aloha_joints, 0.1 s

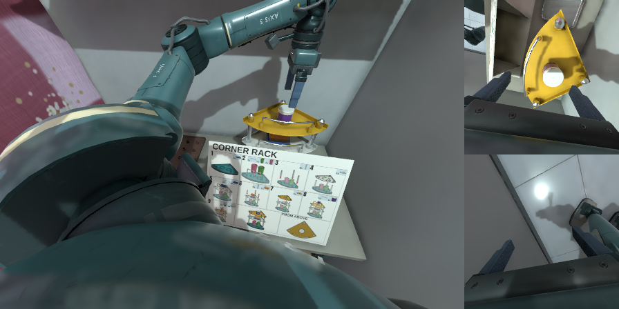R joints -12 24 -44 28 -121 7 -42, 32 -377 443, 1 -3 -100, -53 85 -3, 110. L joints 106 50 -87 81 -82 107 -14, 507 318 1175, 0 0 -100, 72 69 0, 110. Torso joints 460. Base. Head 52 46. Camera 79 63 1389, 43 55 -72, 78 -62 0
[1.846, 0.874, -1.512, 1.416, -1.434, 1.869, -0.243, 1.00, -0.213, 0.414, -0.775, 0.494, -2.109, 0.122, -0.737, 1.00, 0.460, 0.000, 0.000, 0.000, 0.901, 0.801]

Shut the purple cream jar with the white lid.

[1.845, 0.874, -1.513, 1.411, -1.435, 1.869, -0.177, 0.75, -0.213, 0.414, -0.775, 0.494, -2.109, 0.122, -0.736, 1.00, 0.460, 0.000, 0.000, 0.000, 0.901, 0.801]
